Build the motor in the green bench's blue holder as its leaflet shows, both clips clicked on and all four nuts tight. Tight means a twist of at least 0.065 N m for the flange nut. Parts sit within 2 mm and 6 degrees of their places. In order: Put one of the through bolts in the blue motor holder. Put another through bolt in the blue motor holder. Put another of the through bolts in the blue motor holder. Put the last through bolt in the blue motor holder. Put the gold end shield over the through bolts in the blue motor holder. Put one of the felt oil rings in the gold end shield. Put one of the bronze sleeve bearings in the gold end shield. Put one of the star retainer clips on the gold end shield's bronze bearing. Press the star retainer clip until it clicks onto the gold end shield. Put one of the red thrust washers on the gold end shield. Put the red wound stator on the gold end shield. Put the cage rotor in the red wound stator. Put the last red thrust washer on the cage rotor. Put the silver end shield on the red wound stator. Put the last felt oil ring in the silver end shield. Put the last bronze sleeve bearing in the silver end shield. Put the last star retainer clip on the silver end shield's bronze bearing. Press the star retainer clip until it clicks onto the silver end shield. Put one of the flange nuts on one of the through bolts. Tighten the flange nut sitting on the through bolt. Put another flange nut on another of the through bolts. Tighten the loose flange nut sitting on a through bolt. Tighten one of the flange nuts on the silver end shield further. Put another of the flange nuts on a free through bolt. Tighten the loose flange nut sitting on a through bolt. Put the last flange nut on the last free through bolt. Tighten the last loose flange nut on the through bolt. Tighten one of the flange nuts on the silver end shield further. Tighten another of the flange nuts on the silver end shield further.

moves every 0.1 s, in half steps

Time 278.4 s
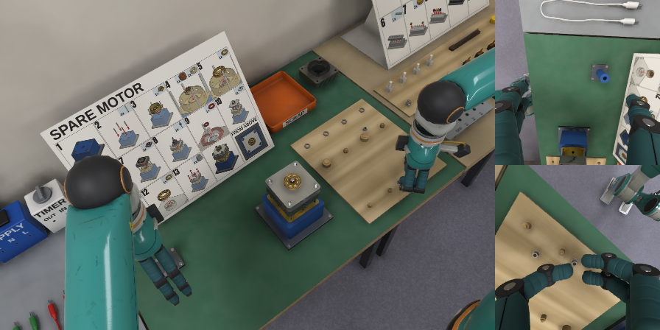C556 R572686361500600500479500402009t500486629i512513630m488513630e641622389 L450650307500600500444500583126t500576646i512426647m488426647e469609237

hold
R497510506500492500500
R496520510500484500500
R498522509500484500500
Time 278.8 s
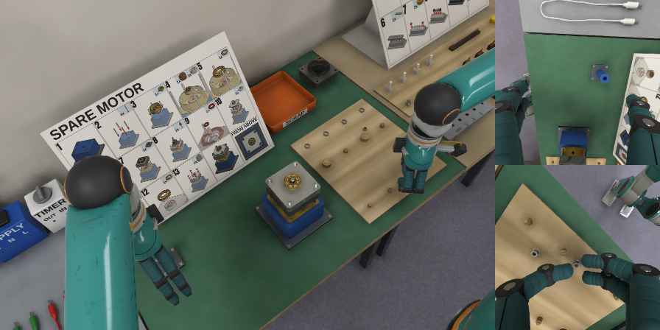C556 R572689362500600500487500401009t500486629i512513630m488513630e641623389 L450650307500600500444500583126t500576646i512426647m488426647e469609237

R499518504500490500500
R499518501
R500516500
R500510500
